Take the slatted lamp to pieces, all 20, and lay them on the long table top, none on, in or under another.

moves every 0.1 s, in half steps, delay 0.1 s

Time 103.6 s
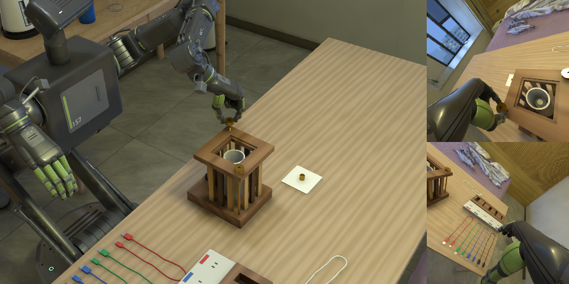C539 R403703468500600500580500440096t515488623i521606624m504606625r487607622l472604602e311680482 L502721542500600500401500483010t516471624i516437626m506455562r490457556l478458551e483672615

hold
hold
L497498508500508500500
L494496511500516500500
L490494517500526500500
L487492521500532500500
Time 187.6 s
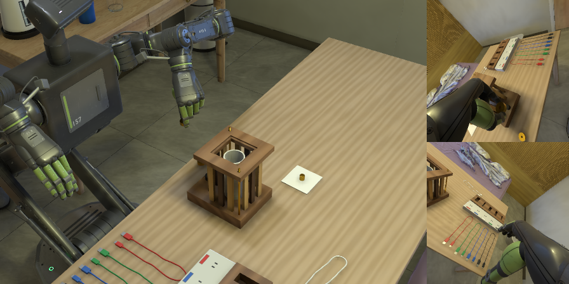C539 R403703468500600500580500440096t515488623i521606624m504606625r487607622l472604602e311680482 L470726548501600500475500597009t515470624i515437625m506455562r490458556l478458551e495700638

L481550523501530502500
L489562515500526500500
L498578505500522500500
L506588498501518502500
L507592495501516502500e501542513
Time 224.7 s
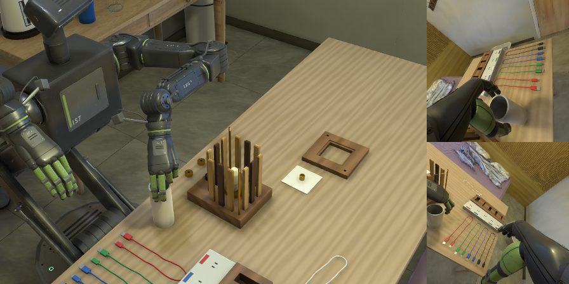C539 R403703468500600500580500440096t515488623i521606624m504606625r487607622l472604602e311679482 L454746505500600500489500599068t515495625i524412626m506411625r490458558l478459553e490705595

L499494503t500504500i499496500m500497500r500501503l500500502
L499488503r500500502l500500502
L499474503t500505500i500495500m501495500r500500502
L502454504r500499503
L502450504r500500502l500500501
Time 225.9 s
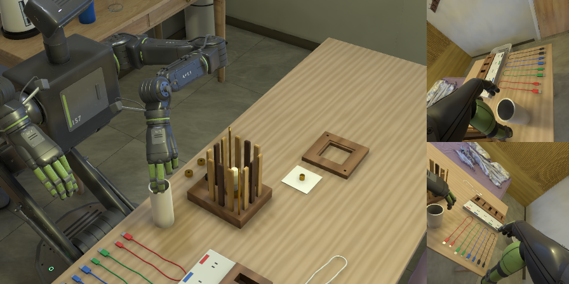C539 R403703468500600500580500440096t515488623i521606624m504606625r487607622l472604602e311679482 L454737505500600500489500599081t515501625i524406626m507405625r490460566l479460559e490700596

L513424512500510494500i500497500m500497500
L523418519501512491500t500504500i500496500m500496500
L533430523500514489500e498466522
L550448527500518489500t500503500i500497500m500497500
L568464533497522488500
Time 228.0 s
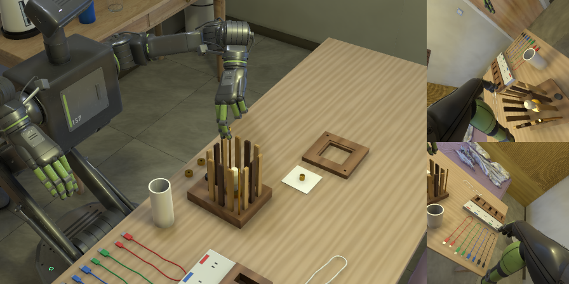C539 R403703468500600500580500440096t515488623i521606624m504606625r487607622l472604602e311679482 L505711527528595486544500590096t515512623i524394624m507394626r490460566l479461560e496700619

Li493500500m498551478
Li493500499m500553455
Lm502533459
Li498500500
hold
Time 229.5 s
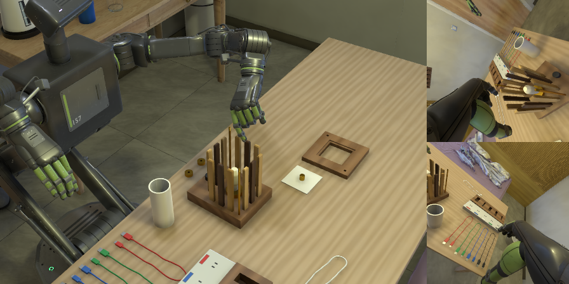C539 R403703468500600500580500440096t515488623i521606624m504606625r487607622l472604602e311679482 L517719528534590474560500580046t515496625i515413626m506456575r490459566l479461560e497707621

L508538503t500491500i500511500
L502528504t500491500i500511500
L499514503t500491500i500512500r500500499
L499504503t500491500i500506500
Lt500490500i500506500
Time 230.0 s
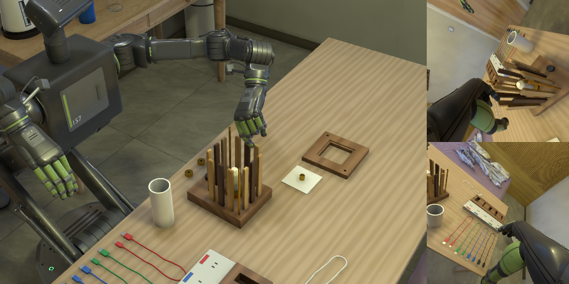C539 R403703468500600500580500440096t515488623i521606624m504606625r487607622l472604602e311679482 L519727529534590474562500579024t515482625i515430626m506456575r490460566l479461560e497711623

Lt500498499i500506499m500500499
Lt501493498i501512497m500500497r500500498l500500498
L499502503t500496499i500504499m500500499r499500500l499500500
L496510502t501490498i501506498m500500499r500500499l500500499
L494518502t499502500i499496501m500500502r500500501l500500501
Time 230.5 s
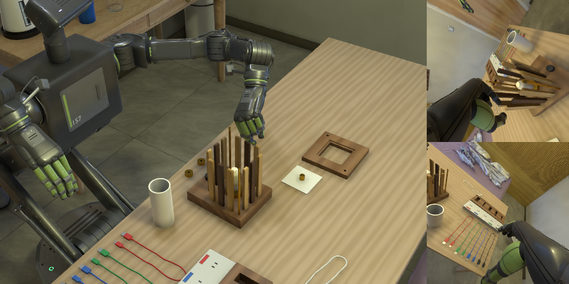C539 R403703468500600500580500440096t515488623i521606624m504606625r487607622l472604602e311679482 L519728529534590474561500579009t515472624i516439624m506456573r490460565l479461559e497711623

L496522502t500497500i500502500m500500501r500500499l501500500
L498522501t499504501i499496501m500500501r500500501l500500501
L499520503t500495499i500503499m500500499r500500499l500500499
L499514503t500500501i500499500m500500501r500500501l500500501
Lt501493499i501506499m500500499r500500499l500500499
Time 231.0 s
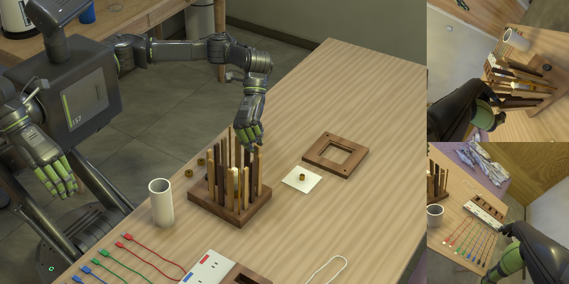C539 R403703468500600500580500440096t515488623i521606624m504606625r487607622l472604602e311679482 L518734529534590474561500579006t515469623i516439624m506456573r490460565l479461559e498715625

Lt501489497i502511497m500500497r500500497l501500497
Lt500499500i500498501m499500500r500500501l501500500
Lt500497500i500501500m500500499r500499500l500499500
Lt501491498i501506498m500500497r500499498l500499499
Lt501487496i502512496m500500497r500500497
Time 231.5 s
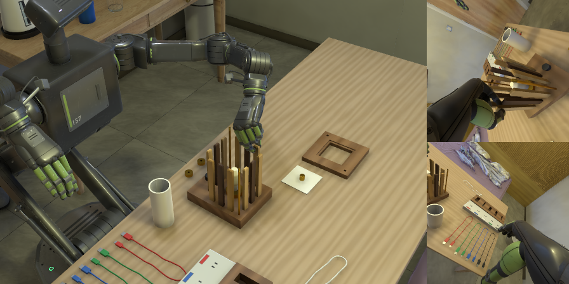C539 R403703468500600500580500440096t515488623i521606624m504606625r487607622l472604602e311679482 L518734529534590474561500579000t516464623i516443624m506456572r490460565l479461558e498715625

Lt501487496i502511496m500500497r500500497l501500498
Li501511496m500500497r500500497l501500498
Li501511496l500500498
Li502512496m500500497r500500497l500500498
Lt501488496m500500497l500500498
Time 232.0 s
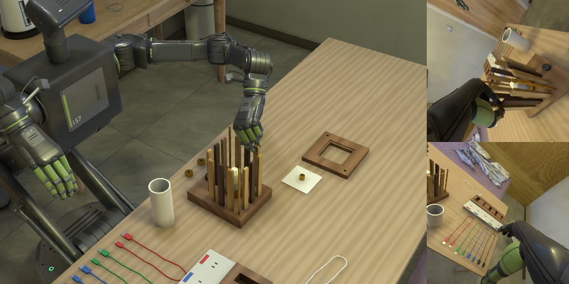C539 R403703468500600500580500440096t515488623i521606624m504606625r487607622l472604602e311679482 L518734529534590474561500579000t516462623i516444624m506456567r490460560l479460554e498715625

Li502513495m500500497r500499497l500499498
L501494502
L501490502t501487495m500499498l500499498
L499486503
L499486503t501486495r499499499l500499499
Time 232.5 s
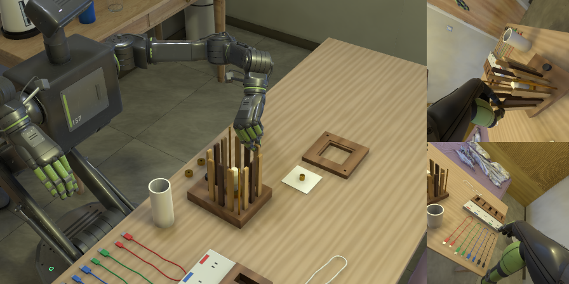C539 R403703468500600500580500440096t515488623i521606624m504606625r487607622l472604602e311679482 L519733529534590474561500579000t516462623i516444624m506456563r490459557l478459552e498715625

L499486503
L501486502
L501486502
L499486503
L499486503
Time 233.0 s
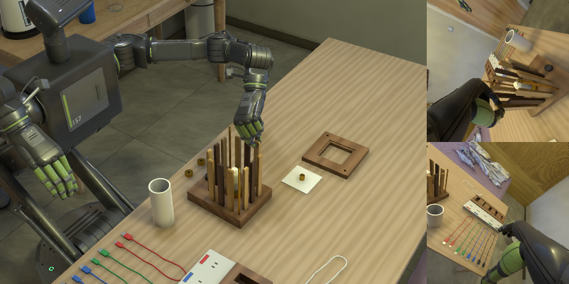C539 R403703468500600500580500440096t515488623i521606624m504606625r487607622l472604602e311679482 L519730529534590474561500579000t516462623i516444624m506455563r490458556l478458551e497713624

L499486503
L499488503
hold
hold
hold
L505484507497496499500e500488506
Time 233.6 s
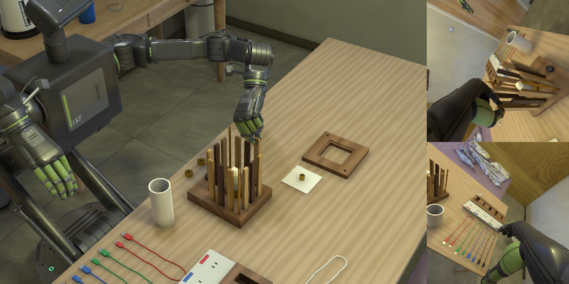C539 R403703468500600500580500440096t515488623i521606624m504606625r487607622l472604602e311679482 L519728529534590474561500579000t515462623i516444624m506455563r490458556l478458551e497712623

L512474514497490499500
L519476525500480500500
L522486532501470502500
L524490538500464500500
L525496540500464500500
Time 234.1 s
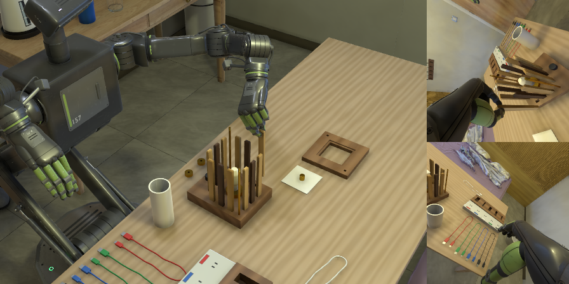C539 R403703468500600500580500440096t515488623i521606624m504606625r487607622l472604602e310679482 L523724533538590478549500587000t515462623i516444624m506455563r490458556l478458551e497709628

L526498537500464500500
L526498537500466500500
L524500533499468503500
L524502531499468509500
L520506528498470516500e497494514
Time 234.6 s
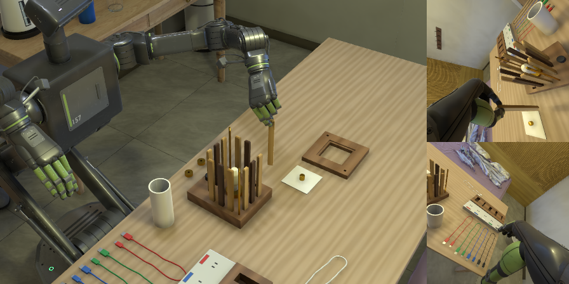C539 R403703468500600500580500440096t515488623i521606624m504606625r487607622l472604602e310679482 L530724543542590491519501598000t515462623i516444624m506455563r490458556l478458551e497708636

L520510527498474522500
L520512527497474525500
L519510525495474524500
L519514525496474523500
L519514525497476525500
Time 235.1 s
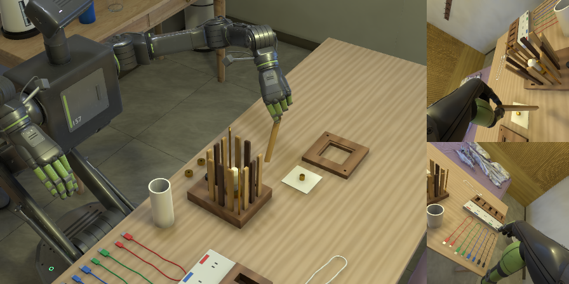C539 R403703468500600500580500440096t515488623i521606624m504606625r487607622l472604602e311680482 L535727550525597498492504600000t515462623i516444624m506455563r490458556l478458551e496709639

L521514526497476525500
L521514526496474523500
L520512527495474524500
L520512527495474524500
L517516525495474524500
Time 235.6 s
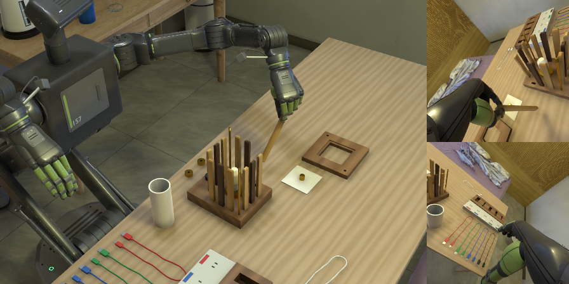C539 R403703468500600500580500440096t515488623i521606624m504606625r487607622l472604602e311680482 L540731557502600498468503595000t515462623i516444624m506455563r490458556l478458551e496710641

L514522523493476525500
L510524520488478522500
L509526518484476519500e493516531
L506528515482476520500
L504530516482476520500
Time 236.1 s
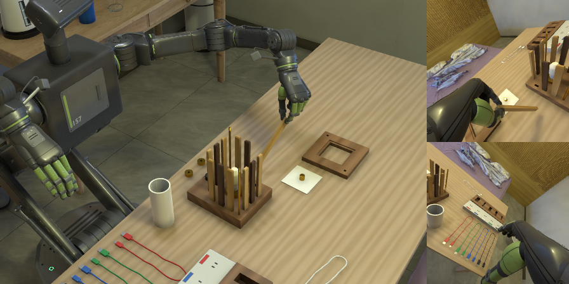C539 R403703468500600500580500440096t515488623i521606624m504606625r487607622l472604602e311680482 L543737562482598487447502585000t515462623i516444624m506455563r490458556l478458551e495714646

L504530516482476520500
L506528515482478520500
L507528517482478520500
L507532517482476520500
L503536514482476520500
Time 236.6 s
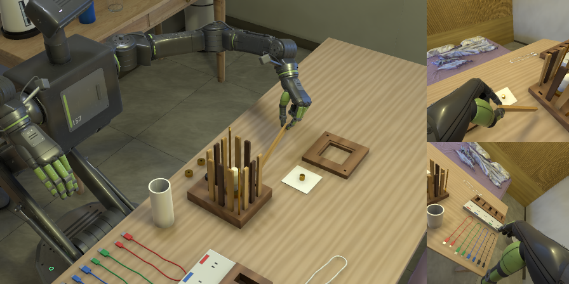C539 R403703468500600500580500440096t515488623i521606624m504606625r487607622l472604602e311680482 L544746565469589466429503571000t515462623i516444624m506455563r490458556l478458551e493720654

L503538514484478519500
L501538508490488513500
L501536502
L500522500
hold
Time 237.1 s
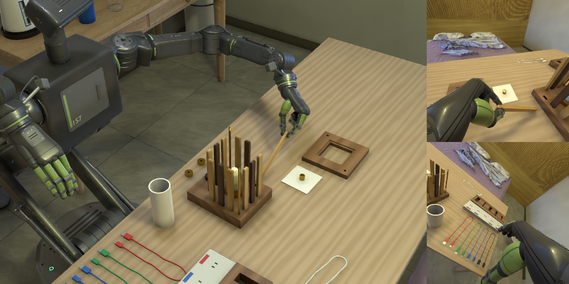C539 R403703469500600500580500440096t515488623i521606624m504606625r487607622l472604602e311680482 L545756567464580452420500559000t515462623i516444624m506455563r490458556l478458551e490725659

L498498501
hold
hold
hold
L499498498
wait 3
L498508501
L499518503
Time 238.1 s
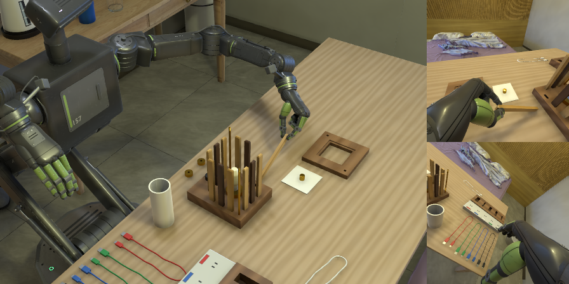C539 R403703469500600500580500440096t515488623i521606624m504606625r487607622l472604602e311680482 L545757567464580452420500560000t515462623i516444624m506455563r490458556l478458551e490726659

L503528507
L509534511
L510538513e498506501
L508540514
L507540512
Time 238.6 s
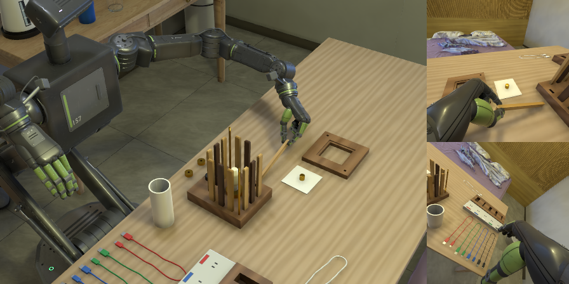C539 R403703469500600500580500440096t515488623i521606624m504606625r487607622l472604602e311679482 L546765569464580452420500560000t515462623i516444624m506455563r490458556l478458551e490728659

L504542509
L502532506
L502524504
L501514502t503487495r500499499
hold
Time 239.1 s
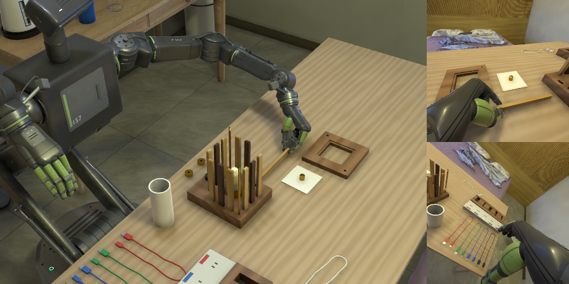C539 R403703469500600500580500440096t515488623i521606624m504606625r487607622l472604602e311679482 L548775571464580452420500560000t515462623i516444624m506455563r490458556l478458551e489732659

hold
L498500501
L498502501
L500502500
hold
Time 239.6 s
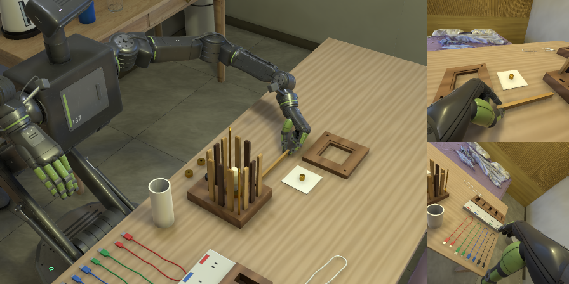C539 R403703469500600500580500440096t515488623i521606624m504606625r487607622l472604602e311679482 L548776572464580452420500560000t516462623i516444624m506455563r490457556l478458551e489732659

hold
Lt501490497i501510497
Lt500497499i500503499
Lt500501500i500499500
Lt500503500i500497500
Lt500503500i500496500
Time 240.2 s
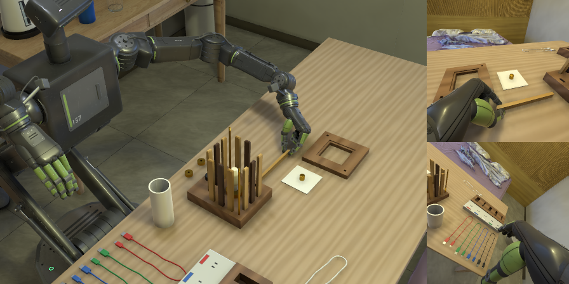C539 R403703469500600500580500440096t515488623i521606624m504606625r487607622l472604602e311679482 L548776571464580452420500560000t516464623i516443624m506455563r490457556l478458551e489732659

hold
Lt500503500m500500502r500501502l500501501
Lt500504501i499497501m500503504r500502506l501502505
L498496501t500505501i499496501m500501507r500502506l500501503
L498488501i499496501m500500504r500502504l501501505
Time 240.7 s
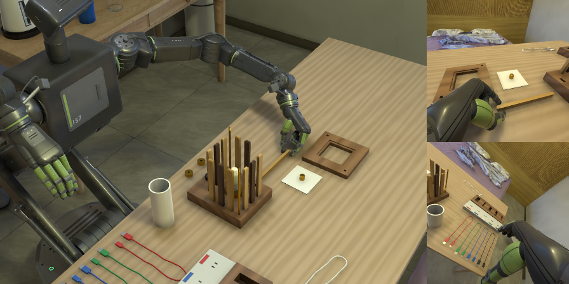C539 R403703469500600500580500440096t515488623i521606624m504606625r487607622l472604602e311679482 L548776571464580452420500560006t516468624i516438625m506457566r490459560l478460554e489732659

L498480501t500503500i500497500m500500503r500500504l501501504
L500466500i500498500m500500502r500500504
L500456500m500500502l500501502
L500466500m500500502l500500501
Lm500500502r500500501l500500501
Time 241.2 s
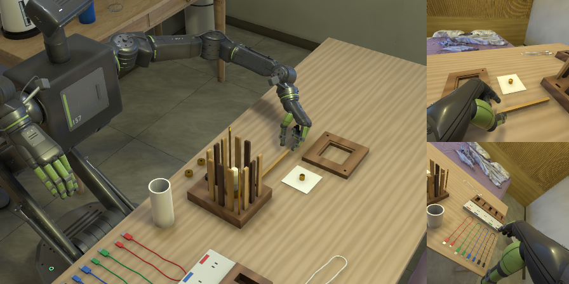C539 R403703469500600500580500440096t515488623i521606624m504606625r487607622l472604602e311679482 L548769572464580452420500560011t515472624i515434625m506457571r490460565l479461559e489730659

Lm500500502
Lm500500502
L497496499
L493486494503506497500m500499502
L491470489506512493500
L486452482511520489500
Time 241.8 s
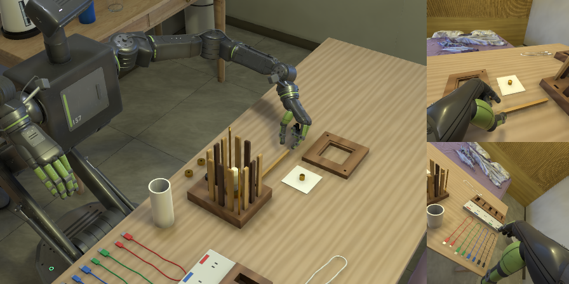C539 R403703469500600500580500440096t515488623i521606624m504606625r487607622l472604602e311679482 L547767571464581453421500561012t515472624i515434625m507457574r490460566l479461559e489729659

L480438478514528486500
L478434477513530484500
L479434474513530484500e515466468
L479434474515530485500
L477438475514530486500
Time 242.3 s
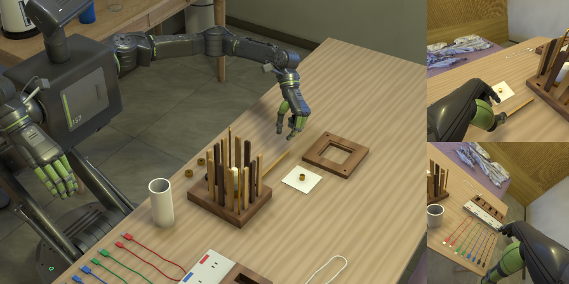C539 R403703469500600500580500440096t515488623i521606624m504606625r487607622l472604602e311679482 L543752566466589471437502578012t515472624i515434625m507456574r490460566l479461559e493723652

L473446472510530483500
L473450470505530481500
L471454471504530479500
L471456471504528479500
L468458470502528480500
